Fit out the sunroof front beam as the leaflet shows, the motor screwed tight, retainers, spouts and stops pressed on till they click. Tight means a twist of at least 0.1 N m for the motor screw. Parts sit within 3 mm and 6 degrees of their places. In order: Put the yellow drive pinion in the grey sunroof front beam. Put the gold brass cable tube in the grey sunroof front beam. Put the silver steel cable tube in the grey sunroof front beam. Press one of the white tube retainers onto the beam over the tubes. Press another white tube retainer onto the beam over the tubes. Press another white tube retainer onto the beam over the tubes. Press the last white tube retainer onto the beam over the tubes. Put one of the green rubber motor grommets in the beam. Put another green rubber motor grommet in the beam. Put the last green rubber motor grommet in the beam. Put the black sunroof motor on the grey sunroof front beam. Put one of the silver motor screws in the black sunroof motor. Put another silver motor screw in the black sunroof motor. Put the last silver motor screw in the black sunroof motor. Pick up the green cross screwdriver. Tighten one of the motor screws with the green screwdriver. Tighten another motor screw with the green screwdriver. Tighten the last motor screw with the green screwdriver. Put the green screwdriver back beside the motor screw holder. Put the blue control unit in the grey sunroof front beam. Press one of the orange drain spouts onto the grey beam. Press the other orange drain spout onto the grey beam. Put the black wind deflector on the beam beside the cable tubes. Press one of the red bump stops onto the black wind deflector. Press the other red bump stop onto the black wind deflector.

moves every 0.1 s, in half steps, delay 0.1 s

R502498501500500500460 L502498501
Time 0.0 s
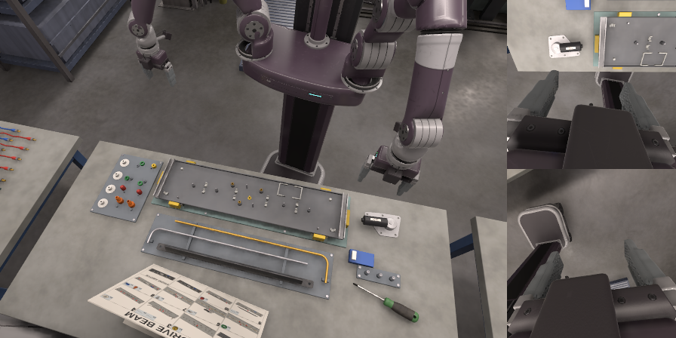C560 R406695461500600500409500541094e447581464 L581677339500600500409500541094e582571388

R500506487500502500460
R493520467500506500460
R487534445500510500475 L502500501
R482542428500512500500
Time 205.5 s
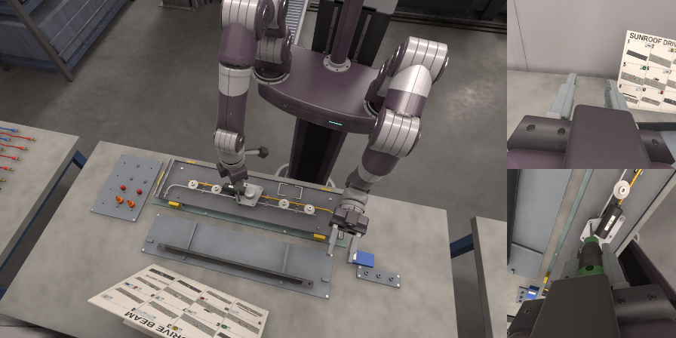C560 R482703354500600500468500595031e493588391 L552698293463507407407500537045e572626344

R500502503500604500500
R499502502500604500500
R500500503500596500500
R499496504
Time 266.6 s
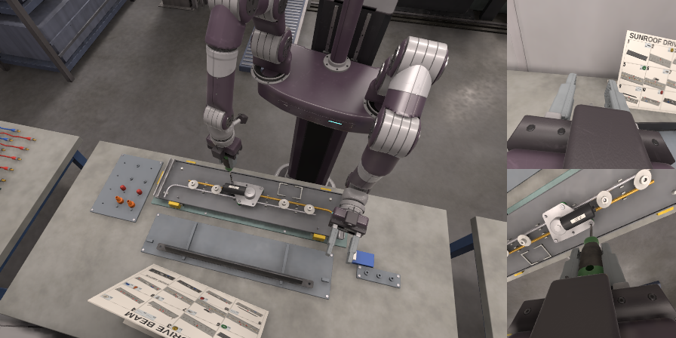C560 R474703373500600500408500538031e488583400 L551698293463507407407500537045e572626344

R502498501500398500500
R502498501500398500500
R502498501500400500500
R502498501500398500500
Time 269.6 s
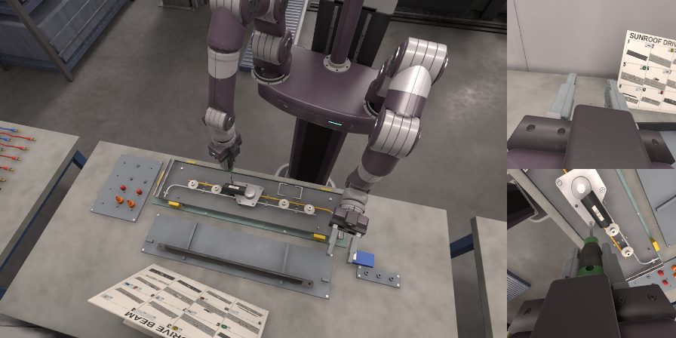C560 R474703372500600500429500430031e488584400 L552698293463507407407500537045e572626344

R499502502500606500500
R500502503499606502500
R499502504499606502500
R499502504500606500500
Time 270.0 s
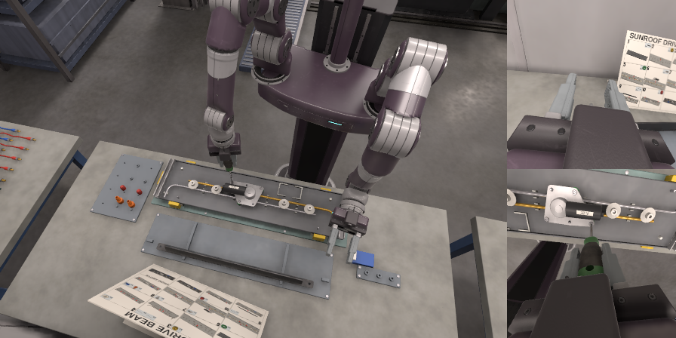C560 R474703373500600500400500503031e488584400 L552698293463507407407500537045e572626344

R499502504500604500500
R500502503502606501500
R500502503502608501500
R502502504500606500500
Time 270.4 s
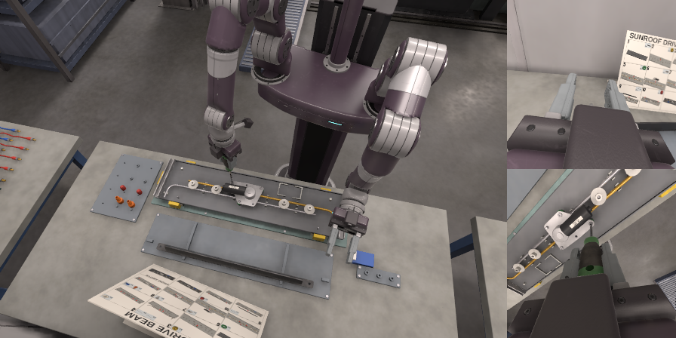C560 R474703373500600500433500575031e488584400 L552698293463507407407500537045e572626344

R501502506500606500500
R502502504500606500500
R500502503502606501500
R500502503502604501500
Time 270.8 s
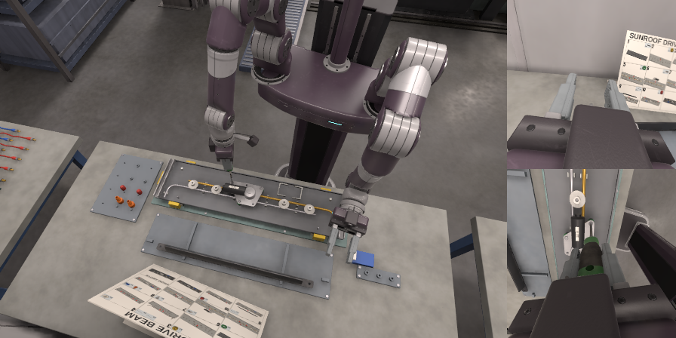C560 R474704373500600500508500600031e488583400 L551698293463507407407500537045e572626344

R502502504500592500500
R502502504500582500500
R500502503501578498500
R500502503501576498500
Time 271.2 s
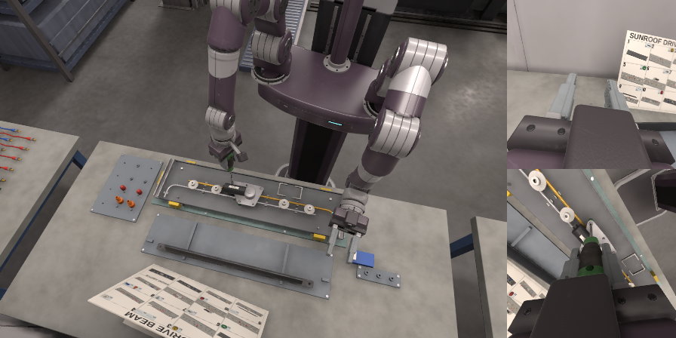C560 R474704373500600500571500570031e488584400 L552698293463507407407500537045e572626344

R503502502500576500500
R503502502502576501500
R502502501500576500500
R500502503500572500500
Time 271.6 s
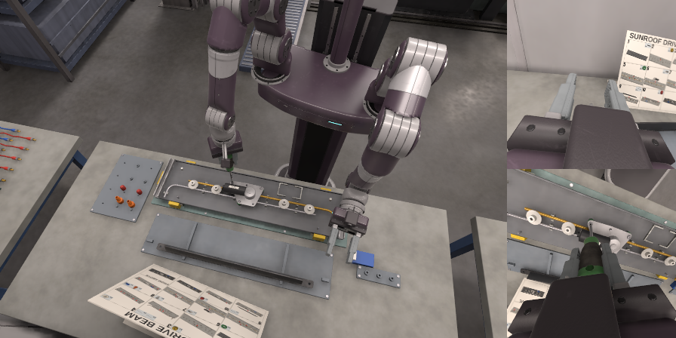C560 R474704373500600500598500521031e488584400 L552698293463507407407500537045e572626344

R500502503501546498500
hold
hold
R502502504500500500500
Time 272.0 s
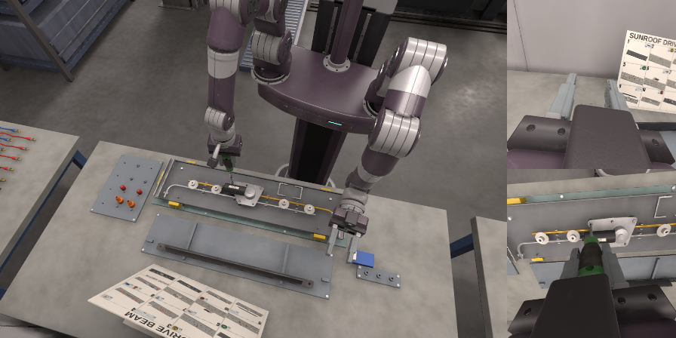C560 R474704373500600500599500488031e488584400 L551698293463507407407500537045e572626344

R500500503500498500500
R500500503500496500500
R500500503501494498500
R502498501500494500500
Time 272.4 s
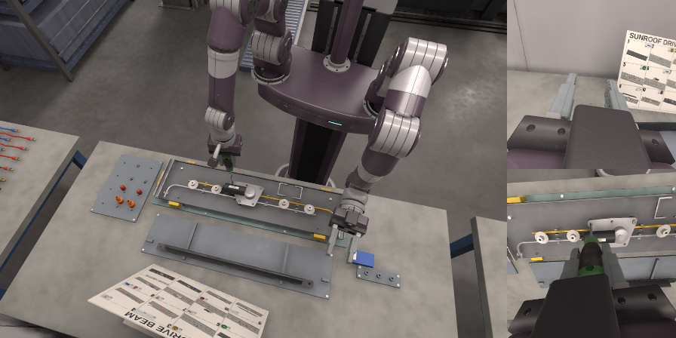C560 R474704373500600500599500490031e488584400 L551698293463507407407500537045e572626344

R502498501500494500500
R500498503500494500500
R500498503500494500500
R502496501500494500500
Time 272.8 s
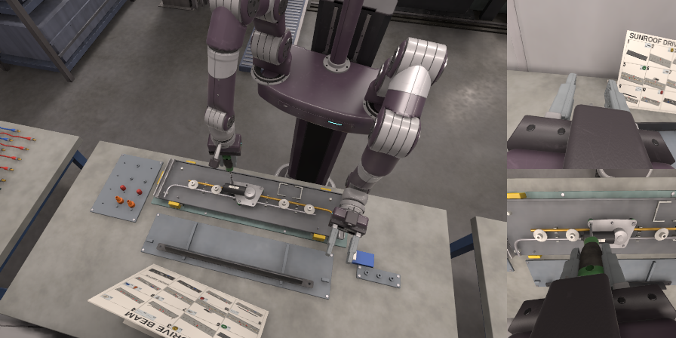C560 R474704373500600500600500495031e488584400 L551698293463507407407500537045e572626344

R500494500501494498500
R499484502
R500470503500498500500
R503450502499488502500
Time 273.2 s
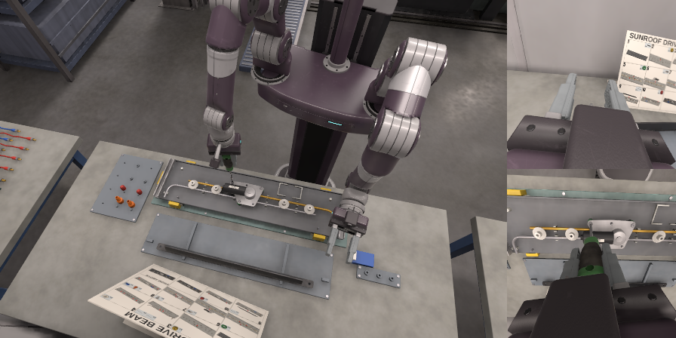C560 R474702372501600501600499498031e488583401 L551698293463507407407500537045e572626344

R507442500500474500500
R510458497501448498500
R512482494500422500500
R513494493500412500500
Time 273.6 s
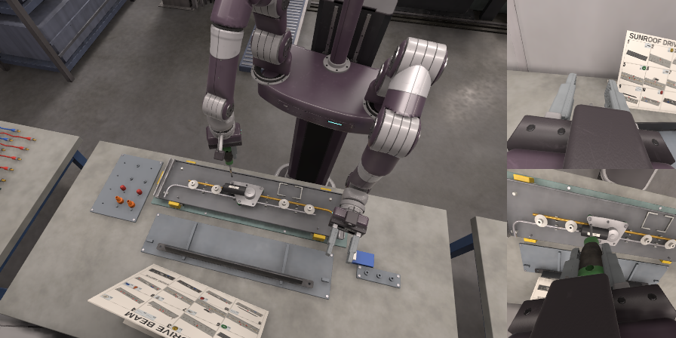C560 R475692372500600501598499521031e492577406 L552698294463507407407500537045e572626344

R515498494500410500500
R514498495498410499500
R515498497500410497500
R515498497501410498500
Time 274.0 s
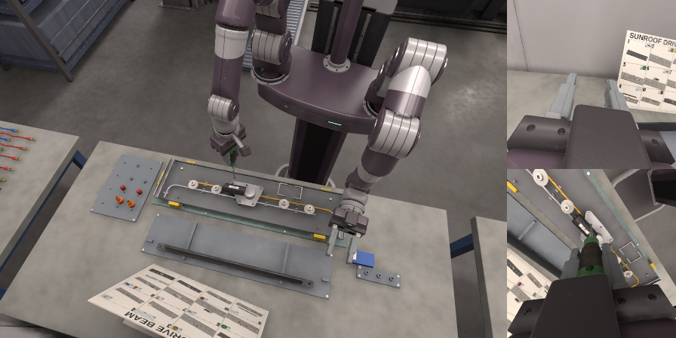C560 R478691370500600500562500578031e494576406 L551698293463507407407500537045e572626344

R514498495500410500500
R514498495500410500500
R515498497500410500500
R515498497500410497500
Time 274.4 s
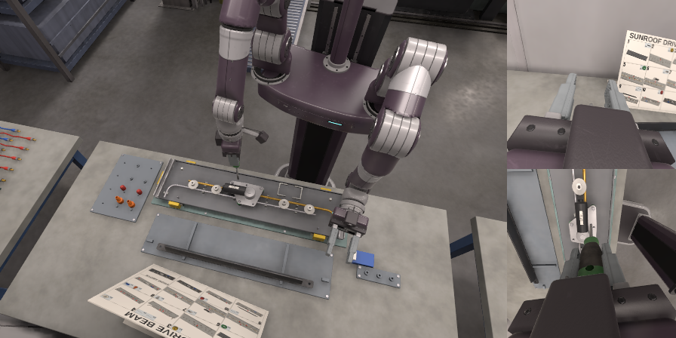C560 R481691369499600500498499600031e496577405 L551698293463507407407500537045e572626344

R515498497500412497500
R515498497500412500500
R514498498500410500500
R514498498500410500500
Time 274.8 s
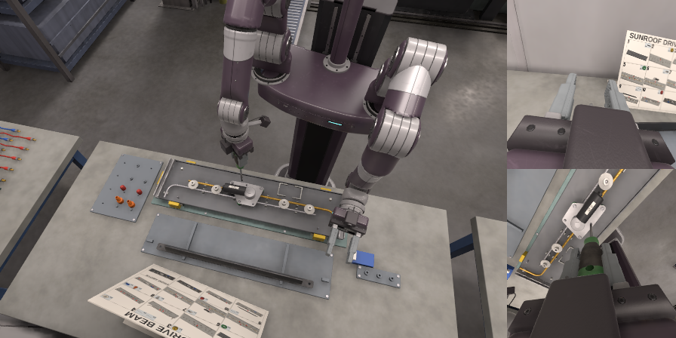C560 R485691368500600500434500575031e497576405 L551698293463507407407500537045e572626344

R517498498500410500500
R516498499501410498500
R516498499501410498500
R516500499498412499500
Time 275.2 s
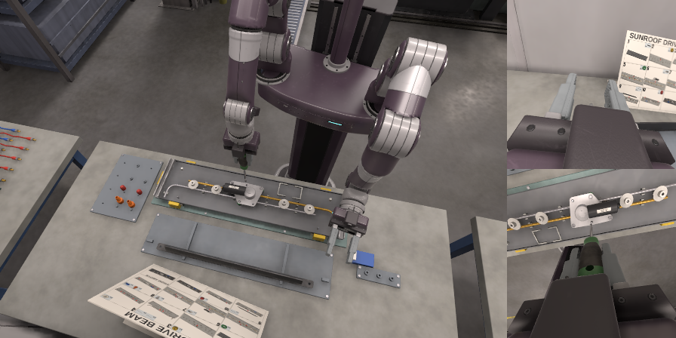C560 R488691367500600500401500515031e499576404 L552698293463507407407500537045e572626344

R516500499498410499500
R514498501500410500500
R514496501500410500500
R514498501500412500500
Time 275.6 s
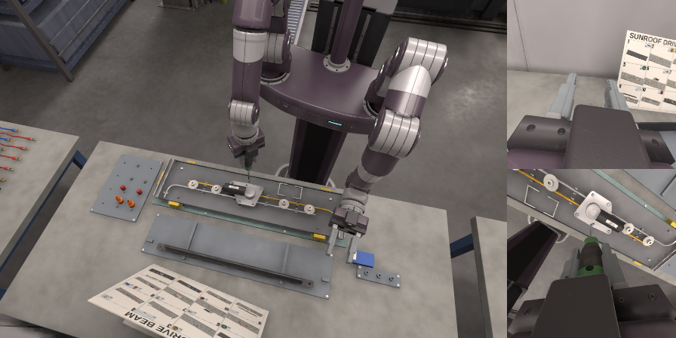C560 R491691366500600500414500448031e500576404 L551698293463507407407500537045e572626344

R516498502500412500500
R516498502500410500500
R516498502498410499500
R517498501500410497500
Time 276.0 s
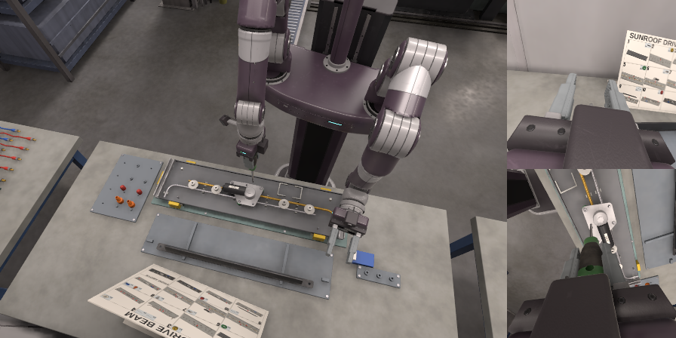C560 R494691366500600500467500406031e502576404 L551698293463507407407500537045e572626344

R516498499500412500500
R514498501500412500500
R515498504500410500500
R516498502498410499500
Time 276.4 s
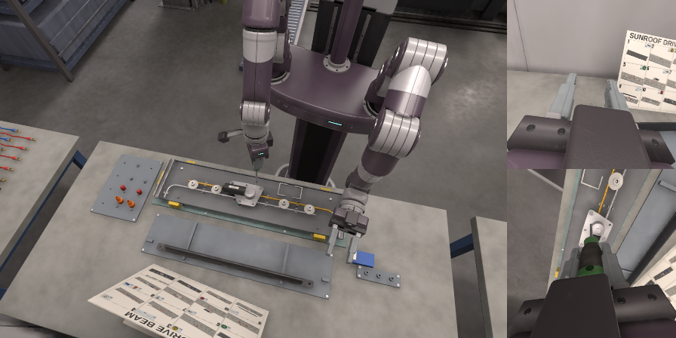C560 R498691366500600500535500406031e504576404 L551698293463507407407500537045e572626344

R516502502498414499500
R513514503500430500500
R510526503500448500500
R505530504501472498500
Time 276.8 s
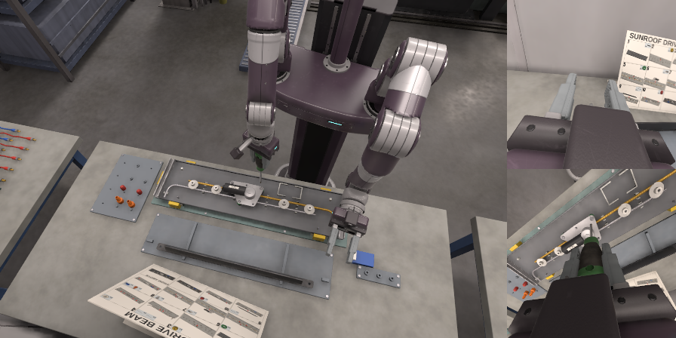C560 R501693366500600500584500445031e505577403 L552698293463507407407500537045e572626344

R500528503
R500516503
R500502503497500500500
hold
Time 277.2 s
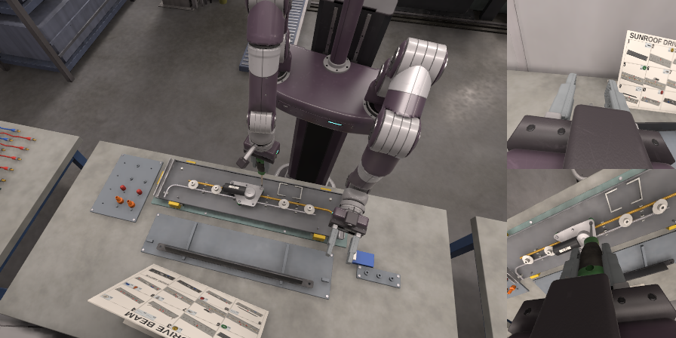C560 R502699366501600501590500456031e505580399 L551698293463507407407500537045e572626344

hold
R500500503
R499504502
R499508502
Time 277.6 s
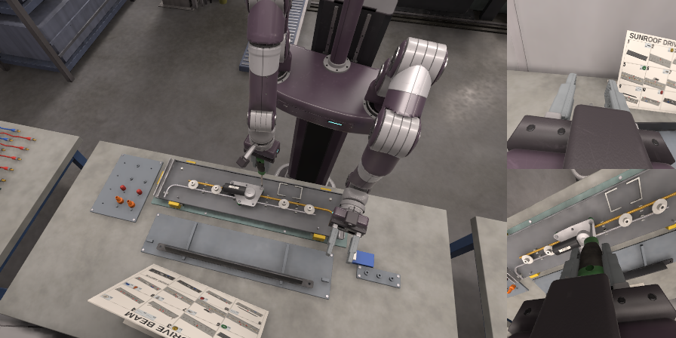C560 R502699366500600500590500456031e505580399 L552698293463507407407500537045e572626344

R500508500
R502508501
R500508503502498501500
R500508503
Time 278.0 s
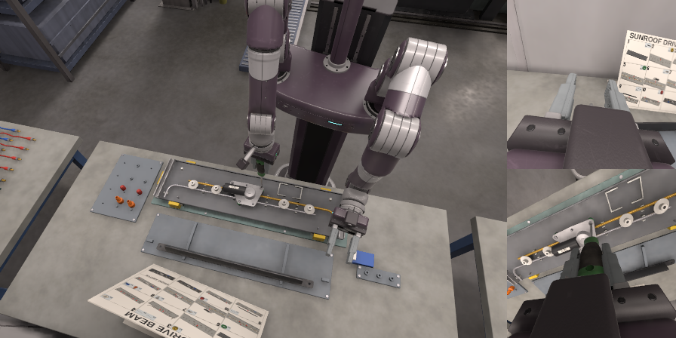C560 R502701366500600500590500456031e505582397 L551698293463507407407500537045e572626344

R500508503500500500500
R500498503500500500500
hold
hold
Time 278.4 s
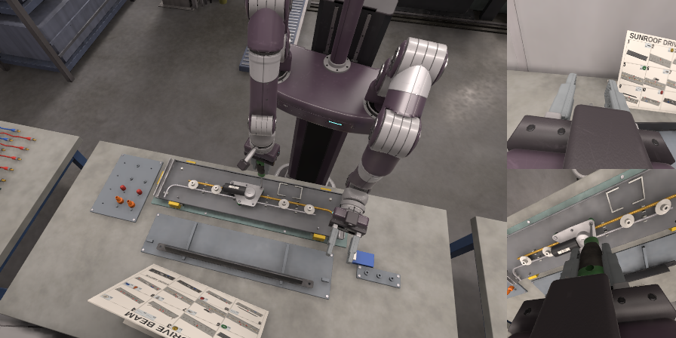C560 R502702366500600500590500457031e505582397 L552698293463507407407500537045e572626344

hold
hold
hold
R500498503500508500500
R500500503500544500500
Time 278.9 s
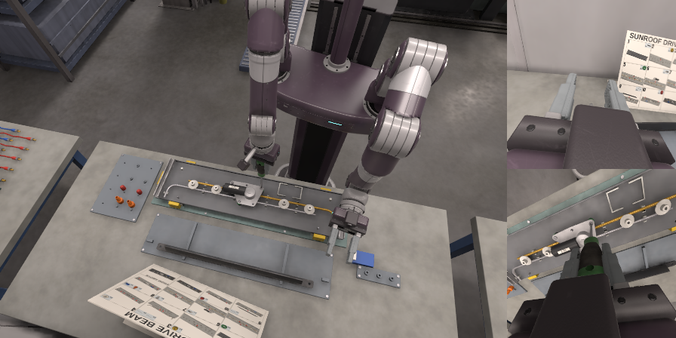C560 R502702366500600500590500457031e505582397 L552698293463507407407500537045e572626344

R500502503500584500500
R499504502500602500500
R499504502500604500500
R499504502500604500500
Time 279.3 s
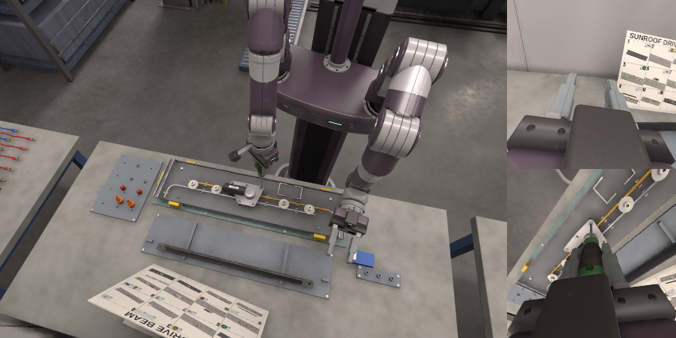C560 R502702366500600500556500417031e505582397 L552698293463507407407500537045e572626344

R499504502500604500500
R499504502500604500500
R500504503500602500500
R499504504500604500500
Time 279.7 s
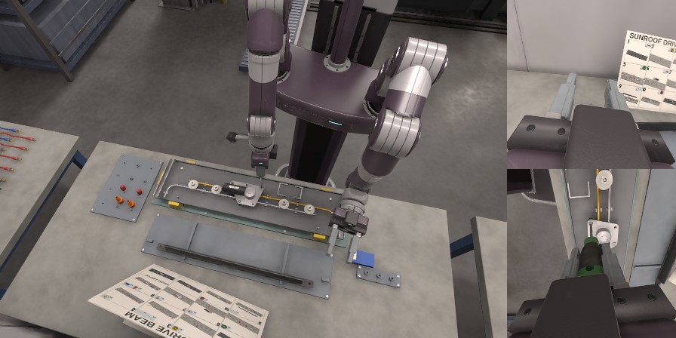C560 R501702366500600500479500402031e504582396 L552698293463507407407500537045e572627344

R499502504500604500500
R499502504500604500500
R499502504502604501500
R501502506502604501500
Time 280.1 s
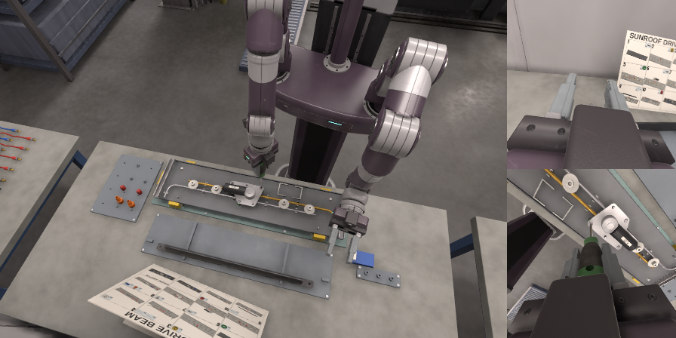C560 R501702366500600500416500446031e504582396 L552698293463507407407500537045e572626344

R501502506500604500500
R501502506500606500500
R500502503501604498500
R500502503501602498500
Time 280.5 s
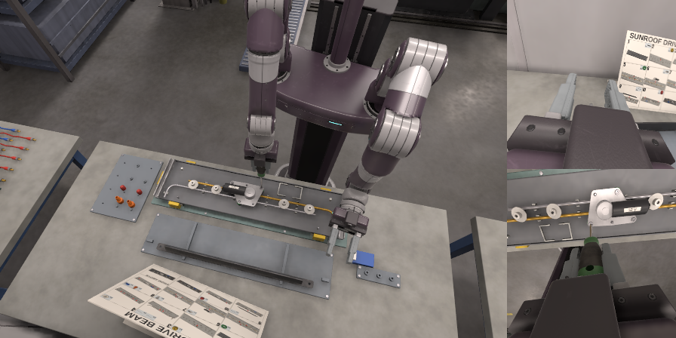C560 R501702366500600500403500524031e505582397 L552698293463507407407500537045e572626344

R502502504500604500500
R502502504500606500500
R502502504500604500500
R500502503500604500500
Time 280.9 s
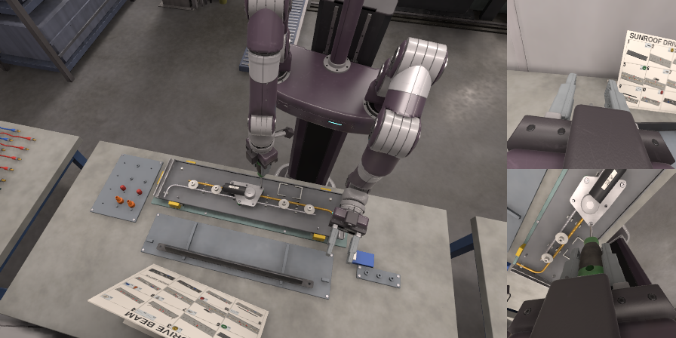C560 R501702366500600500449500586031e505582396 L552698293463507407407500537045e572626344

R500502503500604500500
R502502501500604500500
R502500501498596499500
R500498503
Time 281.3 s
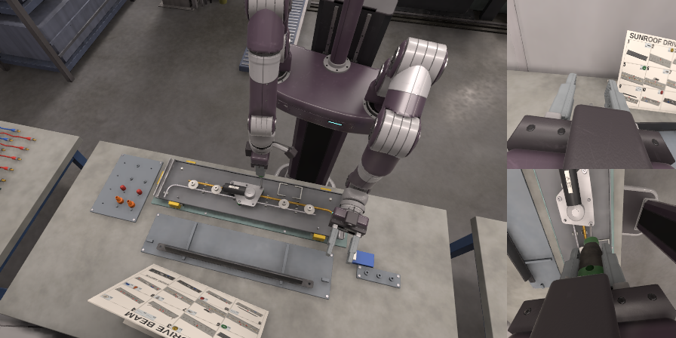C560 R501702366500600501526500596031e505583396 L552698293463507407407500537045e572626344

R500494503498496499500
R500492503500446500500
R499496502500412500500
R499498502500400500500
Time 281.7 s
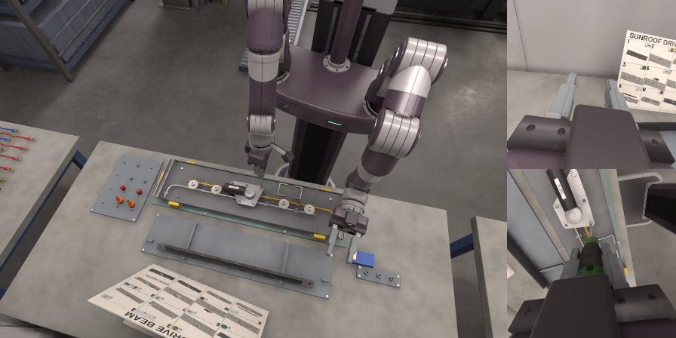C560 R501702366500600500530500595031e505582397 L551698293463507407407500537045e572626344

R499498502500400500500
R499498502501400498500
R500498503501398498500
R502498501500398500500
